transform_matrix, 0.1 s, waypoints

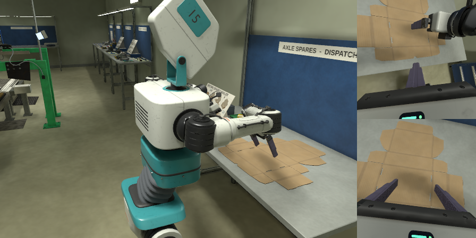R 608 82 88, 50 1 -87, 2 -100 0, 128. L 413 191 155, 35 -41 -84, -1 -90 43, 0. Base. Camera -296 -893 700, 36 87 -34, 92 -39 0
right matrix: 0.866 0.019 0.499 0.608 0.016 -1.000 0.010 0.082 0.499 0.000 -0.867 0.088; gripper: 0.128
left matrix: 0.937 -0.006 0.349 0.413 0.146 -0.901 -0.407 0.191 0.317 0.433 -0.844 0.155; gripper: 0.000
base: 0.000 0.000 0.000

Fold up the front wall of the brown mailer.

right matrix: 0.865 0.021 0.501 0.627 0.018 -1.000 0.012 0.085 0.501 -0.002 -0.866 0.051; gripper: 0.110
left matrix: 0.957 -0.014 0.290 0.397 0.121 -0.889 -0.441 0.169 0.264 0.457 -0.849 0.142
